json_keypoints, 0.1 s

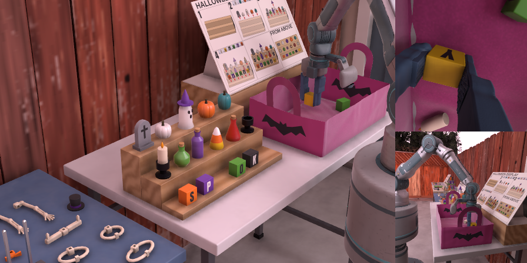R 487 -381 45, 0 0 -100, -98 21 0, 38. Base. Camera -345 1408 861, 54 -72 -43, -80 -60 -1
{"arm": {"points": [487.6, -380.8, 164.7, 516.1, -386.8, 44.7, 458.9, -374.7, 44.7]}, "base": [0.0, 0.0, 0.000]}

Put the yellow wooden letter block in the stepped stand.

{"arm": {"points": [489.3, -380.4, 198.9, 512.7, -385.2, 78.9, 465.3, -375.2, 79.0]}, "base": [-0.1, 0.0, 0.000]}
